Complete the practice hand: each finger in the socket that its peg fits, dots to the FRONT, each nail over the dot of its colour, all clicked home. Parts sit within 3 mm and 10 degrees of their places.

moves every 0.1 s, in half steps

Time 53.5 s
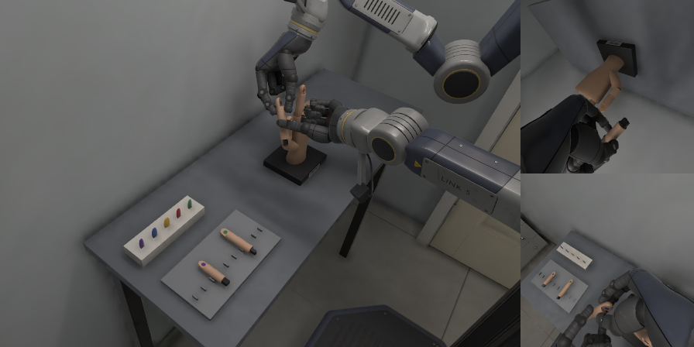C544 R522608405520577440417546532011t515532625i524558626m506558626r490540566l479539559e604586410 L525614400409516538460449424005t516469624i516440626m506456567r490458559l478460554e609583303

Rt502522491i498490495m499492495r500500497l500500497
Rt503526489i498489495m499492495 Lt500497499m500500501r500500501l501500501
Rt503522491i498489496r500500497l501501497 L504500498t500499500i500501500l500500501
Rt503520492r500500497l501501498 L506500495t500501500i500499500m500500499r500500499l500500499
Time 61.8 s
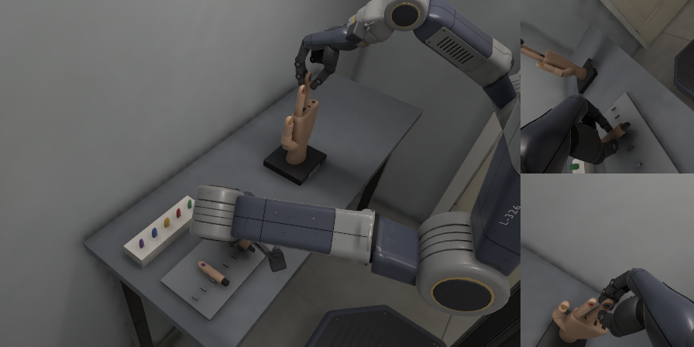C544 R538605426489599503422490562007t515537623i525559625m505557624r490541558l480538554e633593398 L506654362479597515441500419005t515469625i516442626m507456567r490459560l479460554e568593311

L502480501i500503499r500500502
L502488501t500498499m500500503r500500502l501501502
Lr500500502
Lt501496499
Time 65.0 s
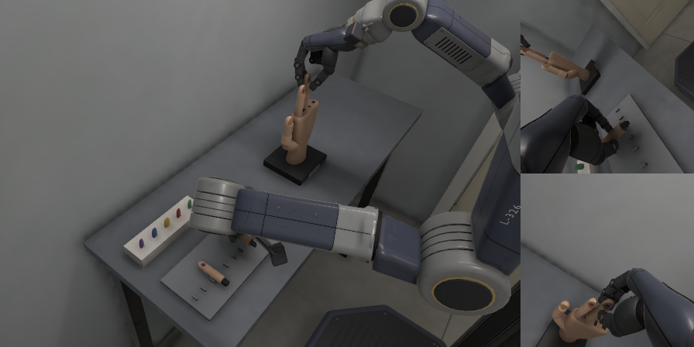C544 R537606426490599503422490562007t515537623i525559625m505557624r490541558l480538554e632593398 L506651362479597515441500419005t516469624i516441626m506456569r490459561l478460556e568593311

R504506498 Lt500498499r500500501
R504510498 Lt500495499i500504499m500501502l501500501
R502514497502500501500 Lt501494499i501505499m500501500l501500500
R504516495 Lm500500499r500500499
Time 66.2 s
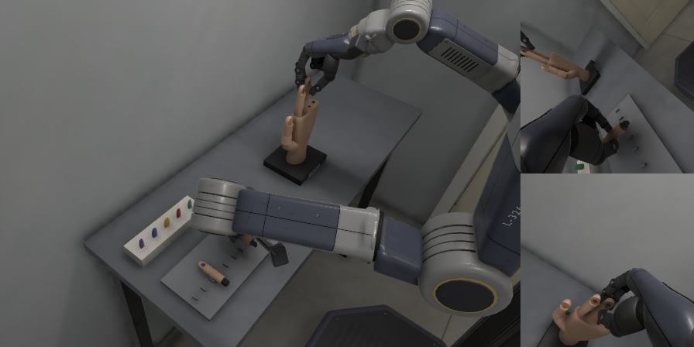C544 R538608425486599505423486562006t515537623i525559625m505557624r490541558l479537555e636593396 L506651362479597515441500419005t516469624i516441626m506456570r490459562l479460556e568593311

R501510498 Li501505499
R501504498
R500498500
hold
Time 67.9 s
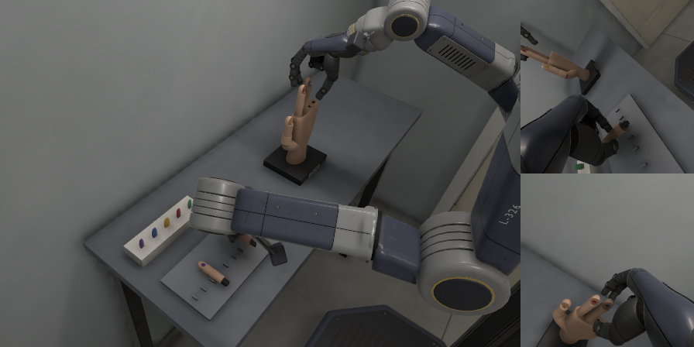C544 R538608426487599504422487562051t515514625i524580626m506580625r490540561l479537557e635593397 L506651362479597515441500419005t516469624i516441626m506456571r490459563l478460557e568593311

Rt500474498i500523499m500522501r500500502l500501502 Lt501494499i501505499
R501500498t500513500i500492500m500488500r500500504l501501502 L503494500500500503500m500500499r500500499l501500499
R502504497t500511500i500490500m500490499 L504484498501500508500m500500498r500500498l501500498
R504504495 L507472500502502517500t500495499
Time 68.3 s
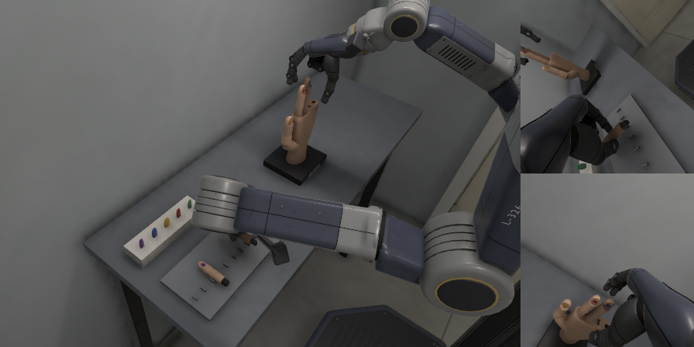C544 R538608426487599504422487562068t515505625i524588626m506587627r490540565l479539559e636593397 L506651362478596516441499419005t516468624i516441626m506456571r490459563l479460557e570593311

Rt500507499i500493499m500494499 L512458507505504524500
R504496498t500509500i500491500m500488500 L519454517505504529500t500496499i500504498m500500499
R504492501t500510500i500489500m500488500 L525456527506504535500t500497499
R502484501t500510500i500495500m500495500 L530460536506504535500i500503499m500500501l500500501
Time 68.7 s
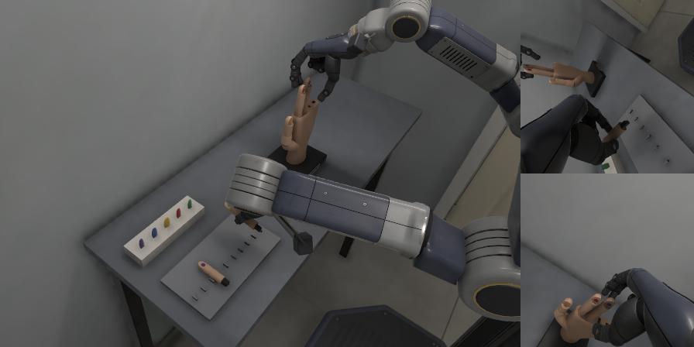C544 R538608425487599504422487562043t515517625i524576626m506574625r490540566l479539560e636593396 L509640366457588520440488421005t516469624i516441626m507456569r490459561l479460555e582593309

R502470501t500503500i500494500m500495500 L532462540506504535500t500495499i500504499r500500501
R500458500t500503500 L534464541508504536500t500494499e564484489
R500454500496498499500t500502499i500497499m500498499 L533462543508504536500i501505499m500500499r500500499l500500499e560482488
R494458501488496496500t501513497i499493498m500494498r500500498l500500498 L531460542506504535500e551480483
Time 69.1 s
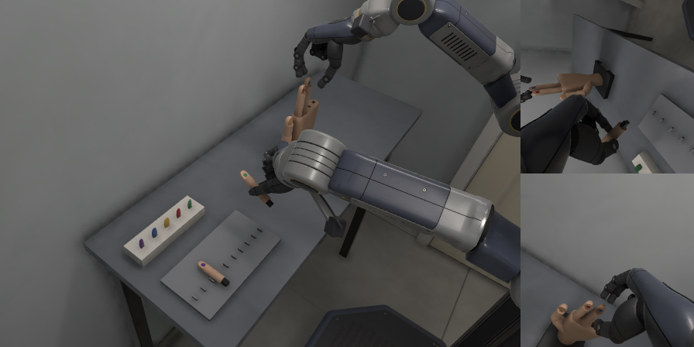C544 R538600425487599503422488562032t515522625i524570626m506570625r490540566l479539560e631593399 L515631376436572525443476422004t516468625i516441626m507456570r490459562l479460556e596589306

R487472500479494491500t500503499i500498499m500498499r499500500l500500499 L531462542506504535500t500496499
R479484494473490489500t500508498i500495499m500496499r500500499l500500498 L531464542508504536500
R473492489471490488500t499495501i500503501m500503501r500500501l500500501 L531464542508504536500i500504499
R470496487471490488500i500503501r500500501 L531464542506504535500t500497499r500500501
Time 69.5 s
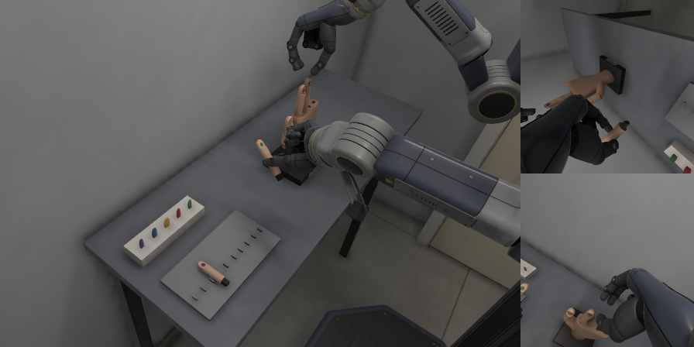C544 R534596424496599484418506557021t515530623i524566624m506566624r490540565l479539559e619591406 L520622386419551530448465422005t516468625i516441626m507456569r490459561l478460555e604585302

R467496487469490488500 L528466542506504535500t500498499i500503499m500500501l500500501
R465496486469490488500t500498501 L523470543506504535500m500500502r500500502
R467496487471490488500 L516476545506504532500l501500502e516494512
R468498486470490490500e455476529 L509482540505504526500t500496499m500500502e509498517
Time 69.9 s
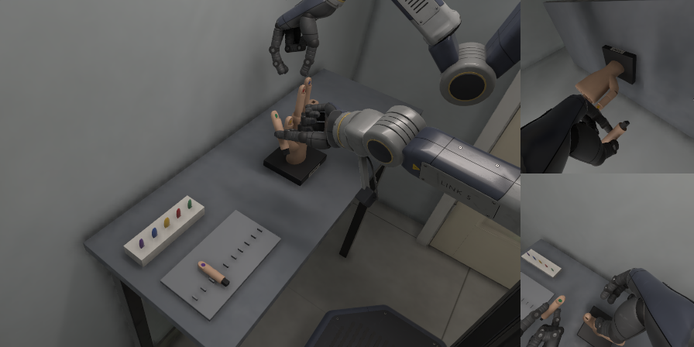C544 R526595420507592462416526547030t515524624i523569625m506569625r490540566l479539560e606586412 L525615396410528534456455422005t516469624i516441626m507456570r490459563l478460556e609582302

R467498484469490488500 L505488529505502519500t500494499i501505499m499500500
R469500484471490488500 L507494518503502512500m500500499r500500499l500500499
R475502483475492490500 Lm500500498r500500498
R484506485479494494500 L501500498m500500498l500500498
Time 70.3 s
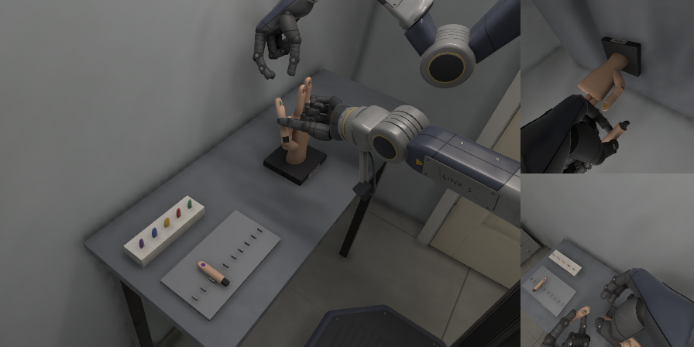C544 R520595416519580443416543533030t515525624i524569625m506569625r490540566l479539560e597581416 L525613401408518536460453421004t516468624i516441626m506456570r490459562l479460556e610582304

R493512482 Lt500496499i500504498
R499514484498500499500 Lt500497499
R500508490500500500500 Li500503499m500500501r500500501l500500501
R501502496 Lt501495499i501504499
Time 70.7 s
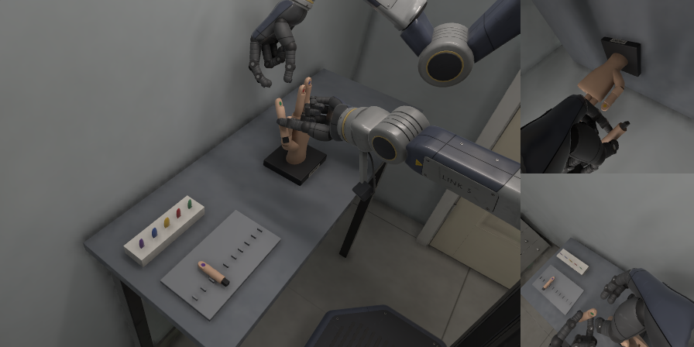C544 R519597413521577440416545529030t515525624i523569625m506569625r490540566l479539560e597581416 L525613400408518536460453421005t516469624i516441626m506456569r490459561l479460555e610582303

Lt501494499
Lm500500499r500499499
R502502497501502498500 Lt500495499l500500499
R504510488502502494500 Li500505499
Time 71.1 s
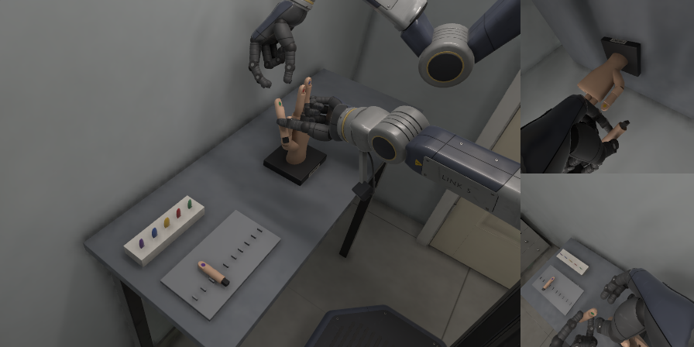C544 R519598413521577440416545529030t515525624i524569625m506569625r490540566l479539560e597581416 L525613401408518536460453421004t516468625i516441626m506456569r490459562l478460556e610582303

R506520482503504492500
R506524479505506491500 Lt500497499i500504499
R507524478505504491500 Lm500500501r500501501l501500501
R509524479 Lt500498499i501503499
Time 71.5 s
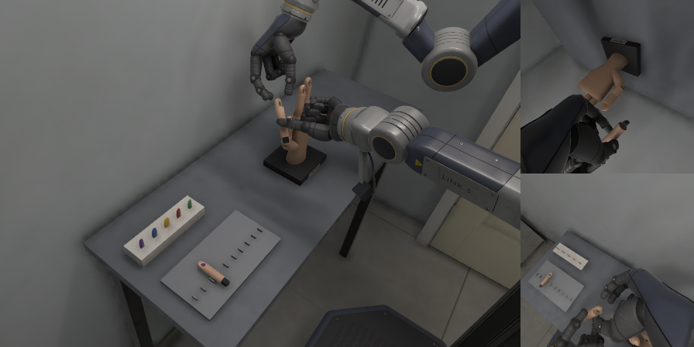C544 R520603409524577441420550534030t515525624i524569625m506569625r490540566l479539560e598582414 L525613400408518536460453421005t516469625i516441626m506456569r490459561l478460555e610582303

R509522482 Lm500500502r500501502
R509518485 Ll500500501
R507514488 Lt500495499i500504499
Lt500494499i500505499r500499499
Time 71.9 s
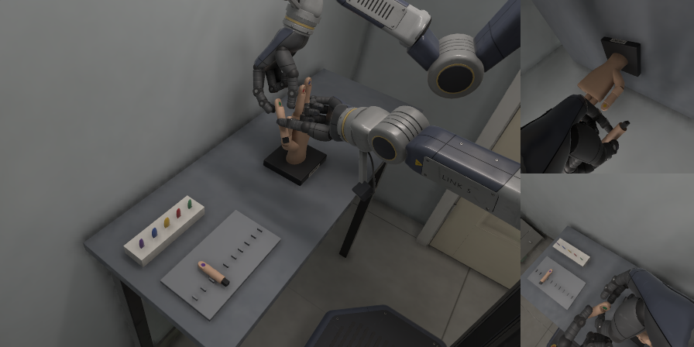C544 R521607406524577441421551534030t515525624i523569625m506569625r490540566l479539560e601584412 L525613400408518536460453421005t516469624i516441626m506456571r490460563l479460557e610582303

R502500497 Lm500500499l500500499
Lt500495499m500500498r500499498
hold
R501500498t500506500i500495500m500496500 Lt500497499i501504499
R501502496
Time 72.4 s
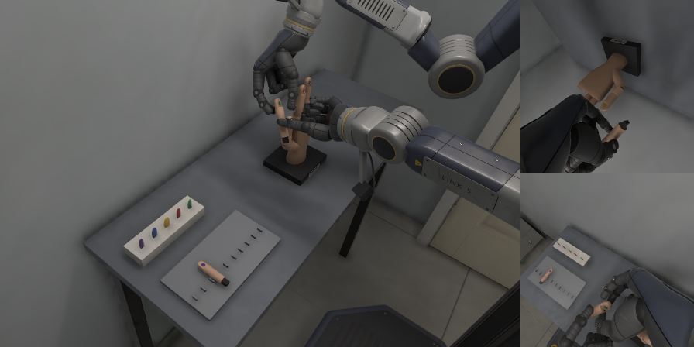C544 R522608405524577441421551534028t515526624i524568625m506569625r490540566l479539560e601584411 L525613400408518536460453421005t516468624i516441626m506456569r490459561l479460556e610582303

R501502496i500495500m500496500 Lt500498499i500503499m500500501r500501501
R501502496t500504500i500495500m500496500 Lr500501502l500500501
Rt500504500i500495500m500496500 Li500502499m500500502
Rt500504500i500495500m500496500 Lt500498500l500500502
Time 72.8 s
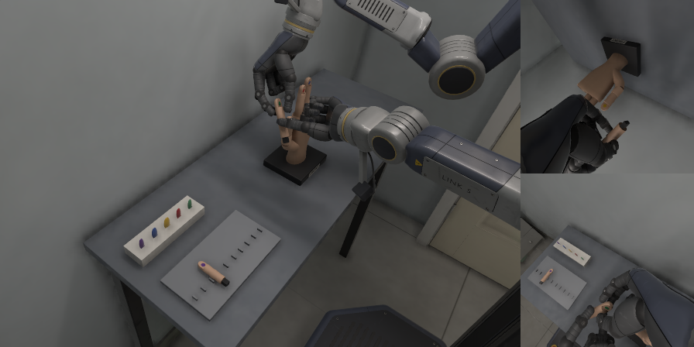C544 R521608405524577441421551534015t515532624i524561625m506563625r490540566l479539560e601584411 L525613400408518536460453421005t516469624i516441626m506456570r490460563l478460556e610582303

Rt500505500i500495500m500496500 Lt500495499i500504499
Rt501500500i500499500m500496500 Lt501494499i501505499m500500499r500500499l501500499
Rm500495500 Lt500494499
Rt501507498i499495498m500499499 Lt500497499i500503499l500500499
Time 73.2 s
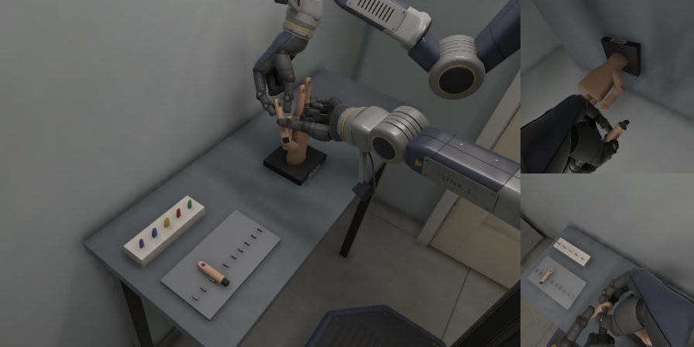C544 R521608405524577441421551534011t515533625i524559626m506559625r490540566l479539560e601584411 L525613400408518536460453421005t516468624i516441626m506456570r490460562l479460557e610582303

Rt501520493i498490497m500495497r500500498l500500498 L504498498t499500500i500500499m500500501r500500501l499500501
Rt502526490i498487495m500492495r500500497l501500497 L505498496t500502500i500498500
L504498498t500503500i500497500l500500501
Rt503522491r500500497l501501497 Lt500504500i499496500
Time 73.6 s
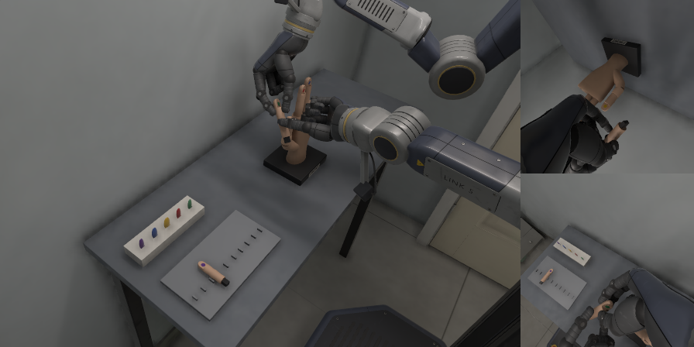C544 R521608405524577441421551534007t514536624i524558625m507559625r490540563l479539557e601584411 L526613400408518536460453421007t516470624i516440626m506456571r490460563l478460557e610582303

Rt503521492m499491496r500500497 Lt500507500i499491500
Rl500500498 Lt500504500m500500502r500500502l500500501
Rr500500498l501498499
Lr500500502
